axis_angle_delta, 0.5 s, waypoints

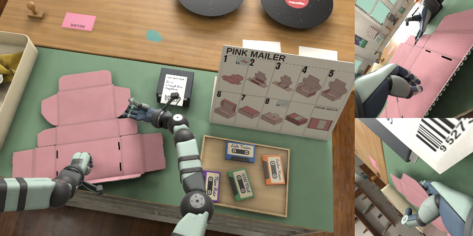R 709 -90 83, 37 84 40, 16 36 -92, 81, tips 14 17 91, 21 112 91, 4 114 97, -13 110 93. L 484 21 47, 0 0 -100, -100 -1 0, 2, tips 13 -32 105, 18 -47 105, 3 -47 105, -10 -47 102. Base. Camera 224 -263 1100, 38 0 -92, 1 -100 1

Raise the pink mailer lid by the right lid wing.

right position: 0.0 0.0 -0.1; rotation: -0.61 0.15 0.78 0.1; thumb: -0.1 0.0 0.0; index: 0.0 0.0 0.0; middle: 0.0 -0.1 0.0; ring: -0.1 0.0 0.0
left position: 0.0 -0.1 -1.9; gripper: 0.3; thumb: 0.0 0.0 0.0; index: 0.0 0.0 0.1; middle: 0.0 0.0 0.0; ring: 0.0 -0.1 0.0
base: 0.0 0.0 0.0
